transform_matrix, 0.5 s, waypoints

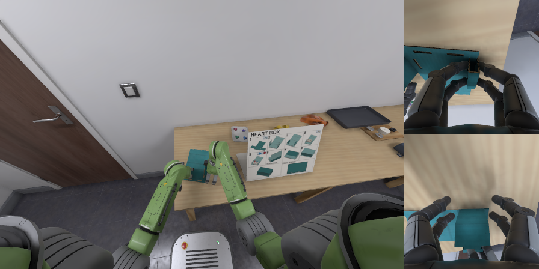R 439 -75 35, 2 9 -100, -98 21 0, 75, tips 18 -46 147, 18 46 146, -18 43 146, -18 -43 146. L 466 74 26, 42 -6 -91, 15 99 0, 13, tips 18 17 145, 18 -12 146, -18 -14 146, -18 15 146. Base. Head -3 49. Camera 110 -5 774, 65 -4 -76, -6 -100 0
right matrix: -0.207 -0.978 0.020 0.439 -0.974 0.208 0.086 -0.075 -0.088 -0.002 -0.996 0.035; gripper: 0.075; thumb: 0.018 -0.046 0.147; index: 0.018 0.046 0.146; middle: -0.018 0.043 0.146; ring: -0.018 -0.043 0.146
left matrix: -0.897 0.148 0.416 0.466 0.135 0.989 -0.062 0.074 -0.421 0.001 -0.907 0.026; gripper: 0.013; thumb: 0.018 0.017 0.145; index: 0.018 -0.012 0.146; middle: -0.018 -0.014 0.146; ring: -0.018 0.015 0.146
base: 0.000 0.000 0.000
head: -0.059 0.859

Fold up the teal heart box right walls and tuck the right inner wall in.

right matrix: -0.309 -0.951 0.004 0.433 -0.945 0.308 0.113 -0.102 -0.109 0.031 -0.994 0.047; gripper: 0.062; thumb: 0.018 -0.038 0.147; index: 0.018 0.037 0.147; middle: -0.018 0.036 0.146; ring: -0.018 -0.036 0.146
left matrix: -0.897 0.148 0.417 0.466 0.135 0.989 -0.061 0.074 -0.421 0.001 -0.907 0.026; gripper: 0.000; thumb: 0.018 0.008 0.142; index: 0.018 0.002 0.140; middle: -0.018 0.005 0.137; ring: -0.018 -0.006 0.137
